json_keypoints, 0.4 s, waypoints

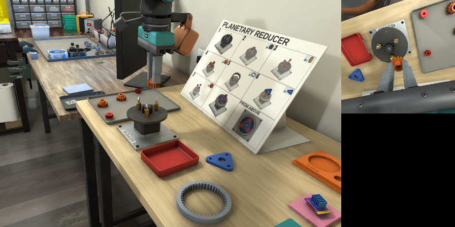R 515 281 155, 0 1 -100, -7 100 1, 19. Camera 255 -378 394, 39 81 -43, 91 -41 5
{"arm": {"points": [515.1, 279.7, 274.6, 516.1, 261.6, 154.5, 513.6, 300.0, 154.8]}}

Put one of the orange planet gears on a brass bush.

{"arm": {"points": [515.9, 263.0, 254.6, 516.5, 252.9, 134.6, 514.8, 272.8, 134.6]}}
